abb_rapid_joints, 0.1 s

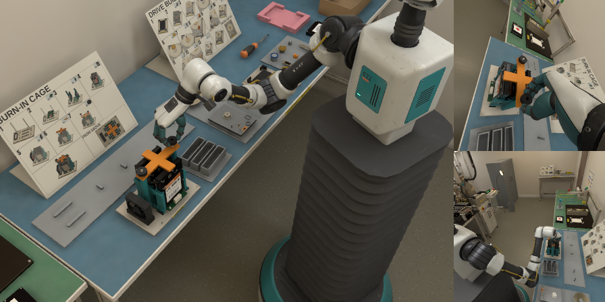R joints 19 26 116 21 -96 14, 488 -338 1068, 0 0 -100, 100 -8 0, 21, tips 16 28 124, 25 65 126, 6 63 126, -10 43 56, -22 42 51. Torso joints 454. Base. Camera 934 601 2154, -38 -55 -74, -83 56 1
MoveAbsJ [18.9,25.5,115.8,21.2,-95.7,14.0], vmax, fine, tool0;
g_MoveTo 20.7;
Set_thumb [15.5,28.1,124.4];
Set_index [24.7,64.8,125.8];
Set_middle [5.8,62.8,125.5];
Set_ring [-10.0,43.3,55.6];
Set_little [-21.9,42.2,50.6];
Set_torso [453.5];
Set_base [0.0,0.0,0.0];

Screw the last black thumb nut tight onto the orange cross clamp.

MoveAbsJ [18.9,25.3,115.7,21.0,-95.7,13.9], vmax, fine, tool0;
g_MoveTo 5.6;
Set_thumb [17.1,43.9,120.3];
Set_index [23.3,56.6,123.6];
Set_middle [5.6,56.9,123.4];
Set_ring [-10.1,43.5,55.5];
Set_little [-21.6,42.2,50.5];
